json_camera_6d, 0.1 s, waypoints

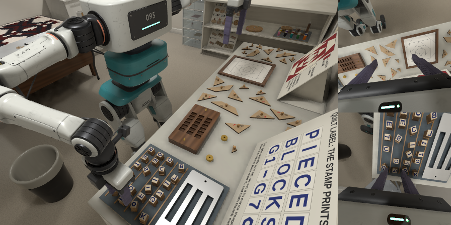R -143 240 556, 4 74 68, 82 37 -44, 48. L 299 -359 896, 4 74 67, 63 -54 56, 128. Base. Camera 1387, -4 -74 -67
{"right": {"position": [-0.143, 0.240, 0.556], "rotation": [0.571, -0.570, 0.590, 0.820, 0.365, -0.441], "gripper": 0.048}, "left": {"position": [0.299, -0.359, 0.896], "rotation": [-0.774, -0.403, 0.488, 0.632, -0.540, 0.556], "gripper": 0.128}, "base": [0.000, 0.000, 0.000]}

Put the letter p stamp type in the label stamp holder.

{"right": {"position": [-0.142, 0.245, 0.561], "rotation": [0.568, -0.572, 0.592, 0.822, 0.358, -0.442], "gripper": 0.025}, "left": {"position": [0.299, -0.359, 0.895], "rotation": [-0.774, -0.403, 0.488, 0.632, -0.540, 0.556], "gripper": 0.128}, "base": [-0.001, 0.000, 0.000]}
